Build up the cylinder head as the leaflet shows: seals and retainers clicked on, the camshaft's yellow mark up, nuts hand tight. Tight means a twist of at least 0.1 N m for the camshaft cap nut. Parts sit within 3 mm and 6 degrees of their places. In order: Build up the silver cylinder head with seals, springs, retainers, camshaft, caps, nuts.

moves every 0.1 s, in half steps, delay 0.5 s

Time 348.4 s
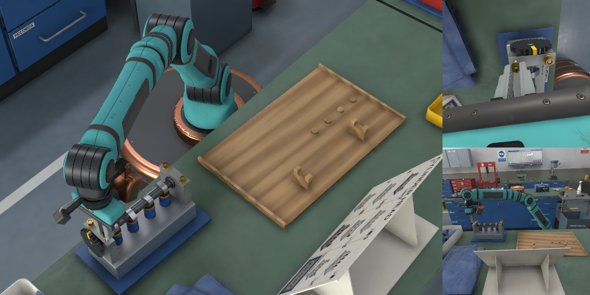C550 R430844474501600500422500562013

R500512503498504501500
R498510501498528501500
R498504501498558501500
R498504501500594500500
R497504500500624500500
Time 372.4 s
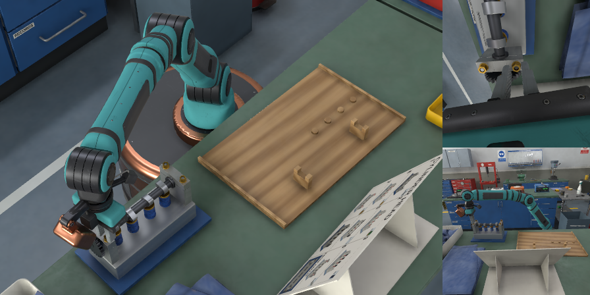C550 R430846473499600500586501448019

R499496504500348500500
R498496503500348500500
R500498503501348499500
R499498503502348499500
R499498503500348500500
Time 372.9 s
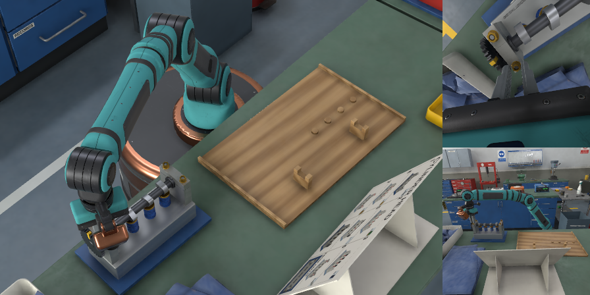C550 R430846474499600499589501546019

R498496502500348500500
R500498504500352500500
R500504502500368500500
R499512502500390500500
R499510502500426500500
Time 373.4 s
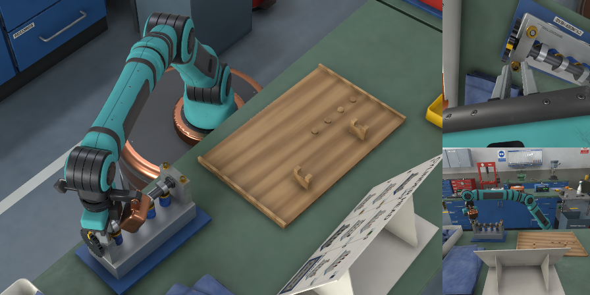C550 R430846474500600500506500600019

hold
hold
R500498503500494500482
hold
hold
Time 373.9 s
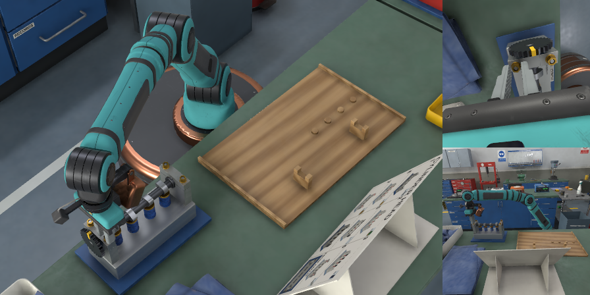C550 R430847474501600500425501567019

hold
R498498504500506500500
R498498504500528500500
R498498504500558500500
R498498504500592500500
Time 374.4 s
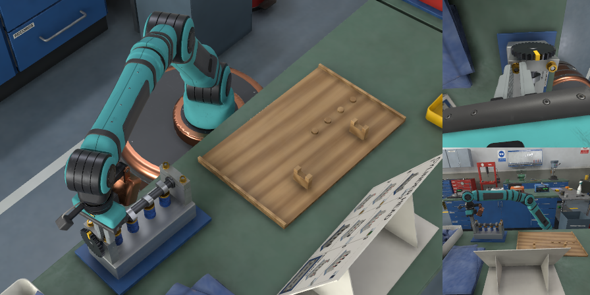C550 R430847474501600500418501557013

R498498504500622500500
R499498504500640500500
R500498504500648500500
R499498504500652500500
R499498504500652500500
R498498502500652498500
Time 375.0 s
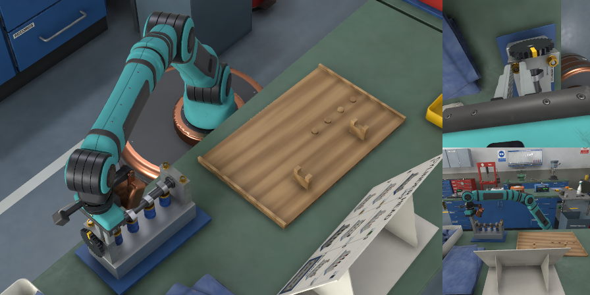C550 R430847474500600500434501575013

R499498502500652498500
R499498503499652498500
R498498501498652501500
R499498502499652502500
R498498504499652502500
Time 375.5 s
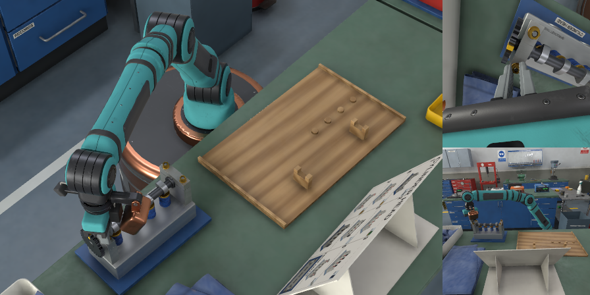C550 R430847474500600500525500597013

R497498503500652500500
R498498502500652500500
R496498502500652500500
R497498503500652500500
R497498502500652500500
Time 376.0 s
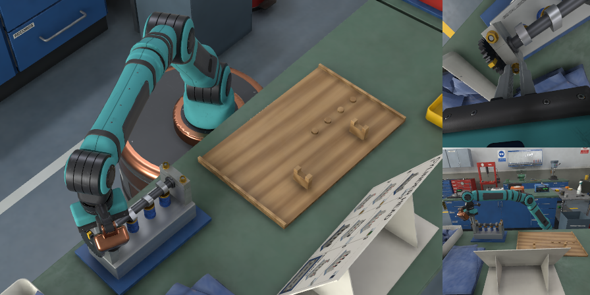C550 R430847474500600499596500529013

R497498503500650500500
R498498503500634500500
R497498503499612502500
R497498503500574502500
hold
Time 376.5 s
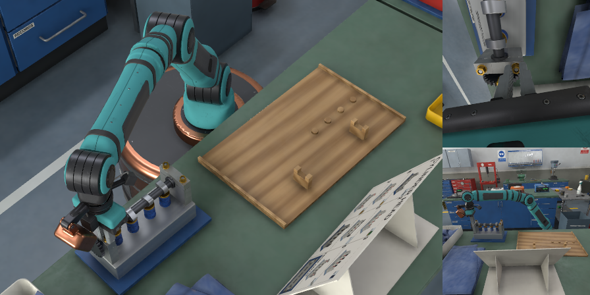C550 R430847473500600500574500433013

hold
R496498504500506500500
hold
hold
hold
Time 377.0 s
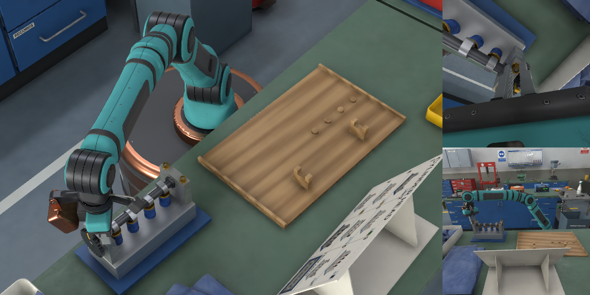C550 R430848473500600500499500400013

R496498504500500502514
R496498504500498502506
hold
R500496502500498500500
R500496502500496500500
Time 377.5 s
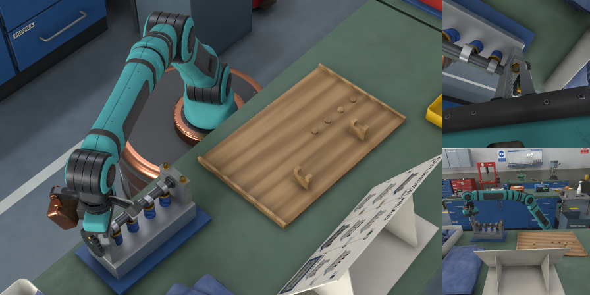C550 R430848473500600500491500400013

R500490502500478500500
R500482502500456500500
R500482502500426500500
R500488502500404500500
R500494502500388500500
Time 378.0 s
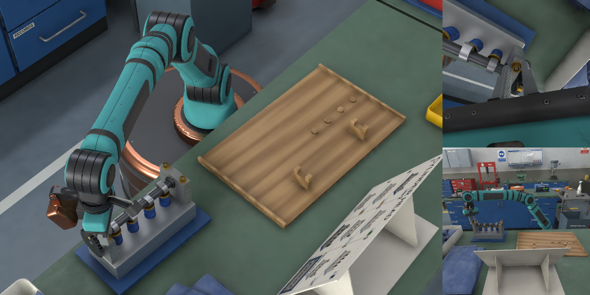C550 R430848473499600500492500400019

R499496504500384500500
R498502504500394500500
R498510503500412500500
R497512503500442500500
hold
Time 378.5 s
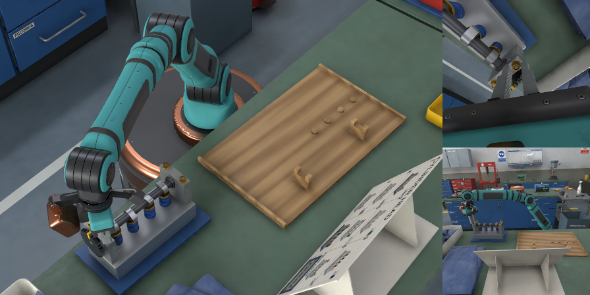C550 R430846473499600500531500405019

hold
R500498503500496500482
hold
hold
hold
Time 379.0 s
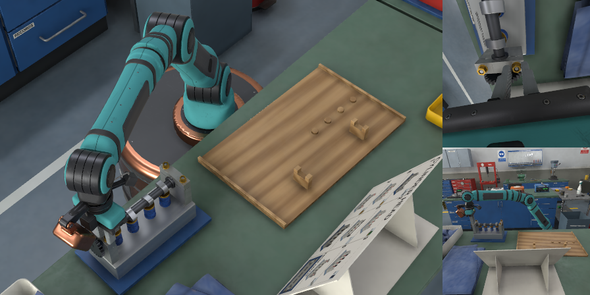C550 R430847473499600500580500440019

R498496504500504500500
R498496504500522500500
R498498504500546500500
R498498504500574500500
R498496504500598500500
R499496504500612500500
R498496503500616500500
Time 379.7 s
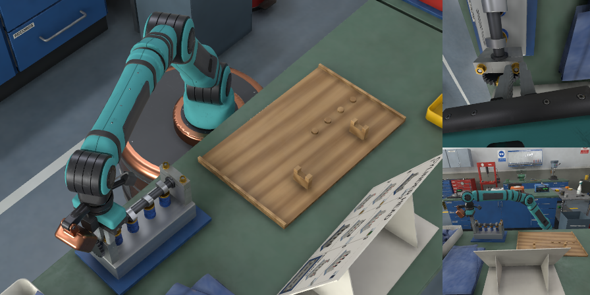C550 R430848473499600500582500443013

R498496504500606500500
R499496504500588500500
R497496504500560500500
hold
R498496504
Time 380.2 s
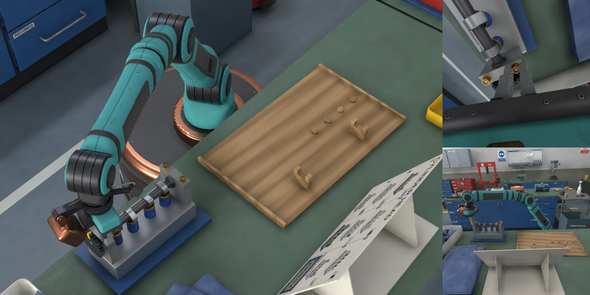C550 R430848473499600500547500411013

hold
hold
hold
R498496504500500500514
R498496504500500500506
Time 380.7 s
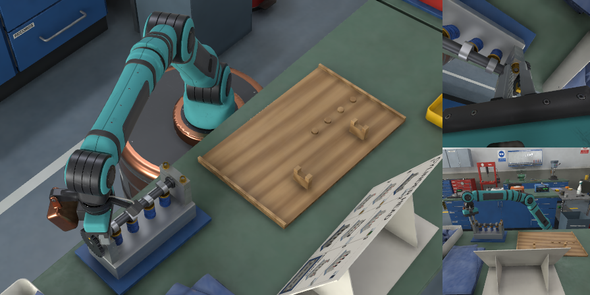C550 R430848473500600500494500400013

hold
hold
R500498502500494500500
R500490502500472500500
R500482502500444500500
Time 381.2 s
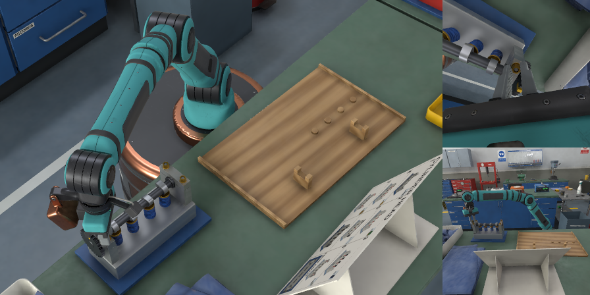C550 R430848473500600500491500400020

R500482504500406500500
R500486504500378500500
R500492502500360500500
R499494502498354499500
R499496502498350499500
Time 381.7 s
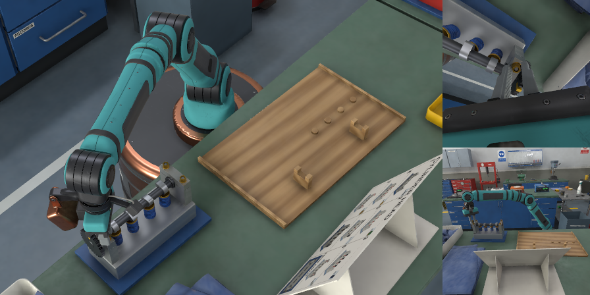C550 R430847473500600500498500400019

R499496504500348500500
R498496504498348501500
R499496503498348501500
R499496502500348500500
R498498502500348500500
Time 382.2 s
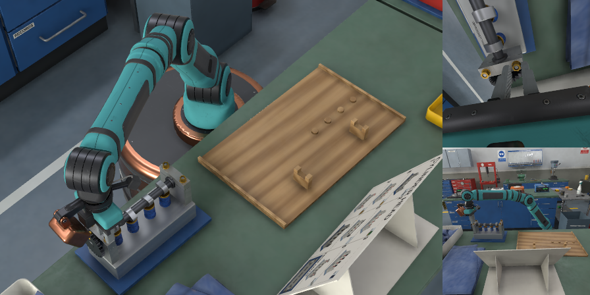C550 R430846473500600500573500432019

R498498502500348500500
R499498502500348500500
R501496503500348500500
R500496503500348500500
R499496503500348500500
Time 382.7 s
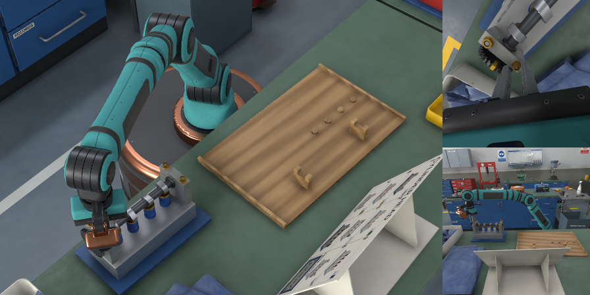C550 R430845474499600499596501527019

R499496503500348500500
R498496502500350500500
R500498502502352500500
R500506502502366500500
R501514503500388500500
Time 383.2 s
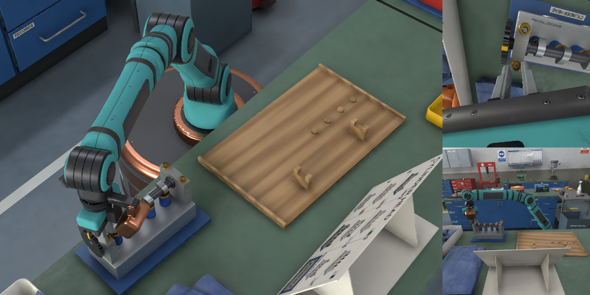C550 R430845474500600499526501596019

R499512504500426500500
R499506504
R498502504500484500500
R500500503500494500482
R500498503
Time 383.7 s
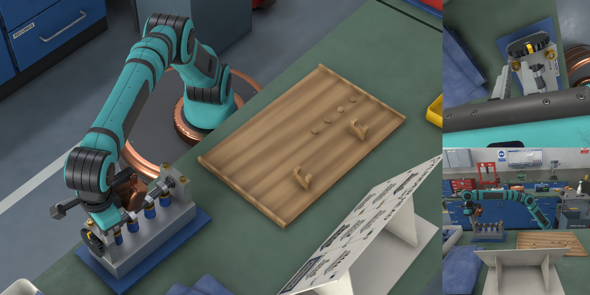C550 R430846474501600500434500576019

hold
hold
R499496503500506500500
R499496503500528500500
R499498503500558500500
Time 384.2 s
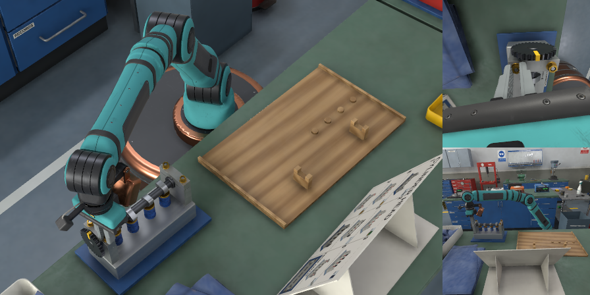C550 R430848474501600500418501557013

R498498504500592500500
R498498504500620500500
R499498504500638500500
R498498503500646500500
R499498504500650500500
R499498504500650500500
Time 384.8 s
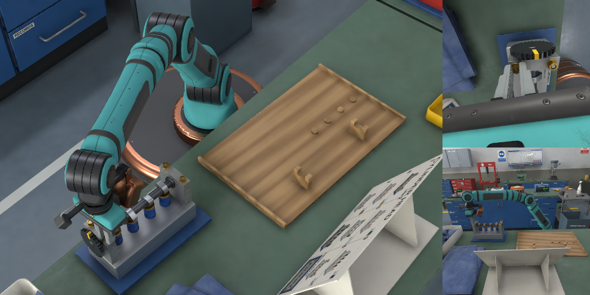C550 R430848474501600500425500566013

R500498504498650500500
R499498504498650500500
R500498504500650500500
R500498503500652500500
R499498504500652500500
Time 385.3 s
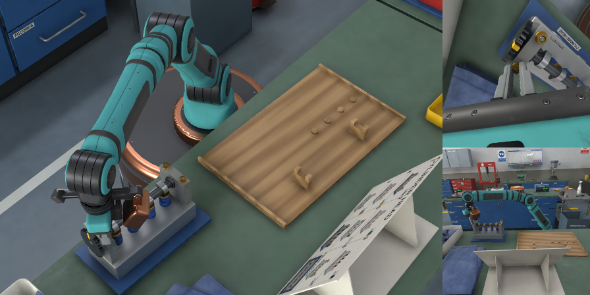C550 R430848474500600500504500600013

R500498504500648500500
R499498504500632500500
R498498504500610500500
R498498504500574500500
hold
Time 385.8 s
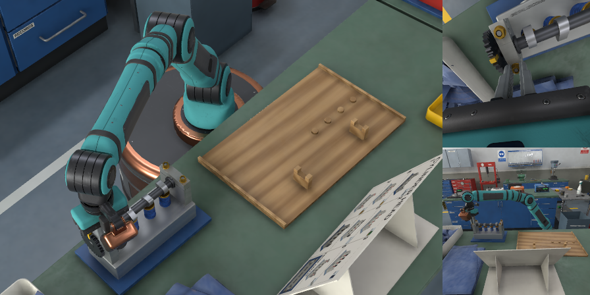C550 R430848474500600499587500549013

hold
hold
R498498505500502500500
hold
hold
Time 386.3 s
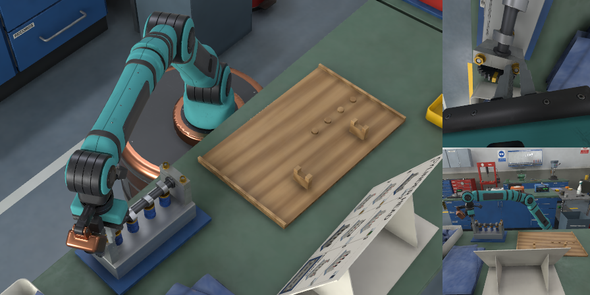C550 R430848474500600500595500468013

R497498503500520500500
R497496503500544500500
R497496503500574500500
R497496504500596500500
R498496504500608500500
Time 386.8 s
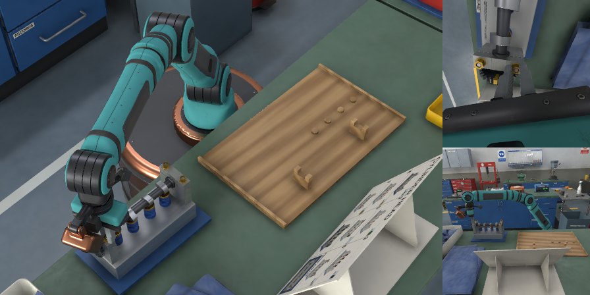C550 R430848474500600499592500460013

R498498504500612500500
R499498504500604500500
R498498503500588500500
R497498503500560500500
hold
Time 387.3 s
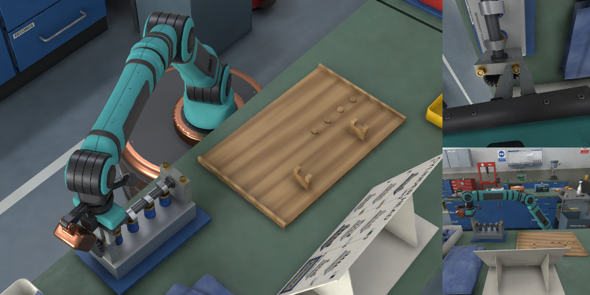C550 R430848473500600500575500433013

hold
hold
hold
hold
R497496504500502502515
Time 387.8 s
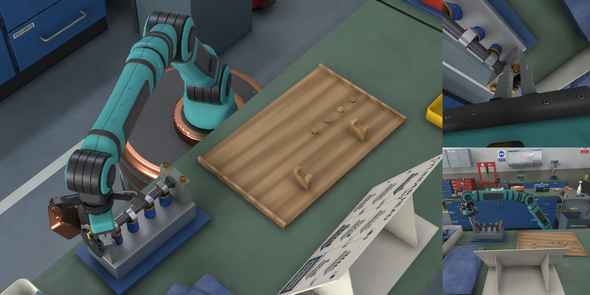C550 R430848473500600499520499402014

R497496504500500502504
hold
R500498502500500500500
R500496502
R499484504
